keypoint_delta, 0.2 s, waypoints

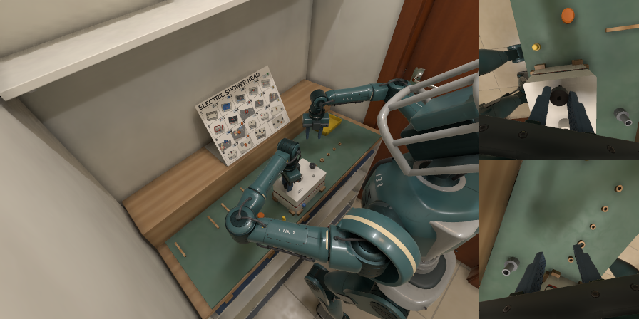R 256 792 835, 0 100 0, 99 0 -11, 45. L 93 782 553, 0 100 -1, -37 1 93, 27. Base. Camera 936, -9 74 67, 99 13 0

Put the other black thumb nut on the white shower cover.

R500500500 L500504500510500475491501524 B500500500
